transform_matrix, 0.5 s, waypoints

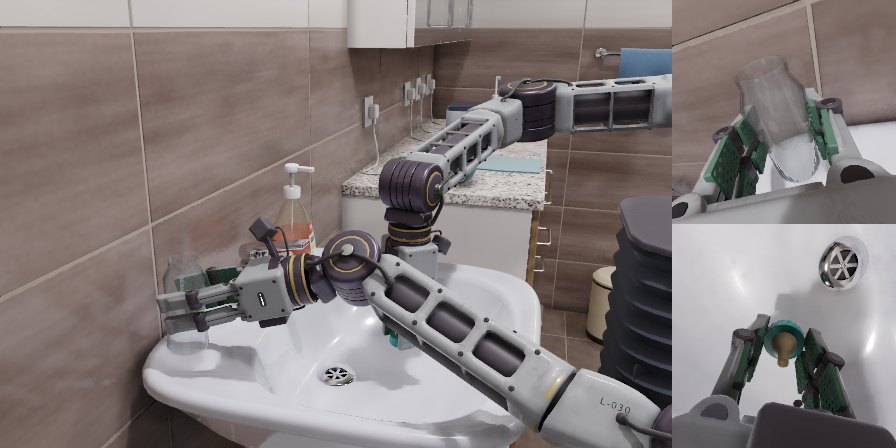R 538 141 799, 0 0 -100, 64 -76 0, 42. L 782 369 909, 95 18 -25, 19 -98 1, 48. Camera 365 999 1246, 30 -90 -30, -95 -32 0
right matrix: 0.764 0.645 0.004 0.538 0.645 -0.764 -0.001 0.141 0.002 0.003 -1.000 0.799; gripper: 0.042
left matrix: 0.246 0.191 0.950 0.782 0.055 -0.982 0.183 0.369 0.968 0.008 -0.252 0.909; gripper: 0.048

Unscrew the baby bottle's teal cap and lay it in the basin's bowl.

right matrix: 0.764 0.645 0.003 0.537 0.645 -0.764 -0.001 0.141 0.002 0.003 -1.000 0.749; gripper: 0.028
left matrix: 0.246 0.191 0.950 0.795 0.055 -0.982 0.183 0.372 0.968 0.008 -0.252 0.893; gripper: 0.030
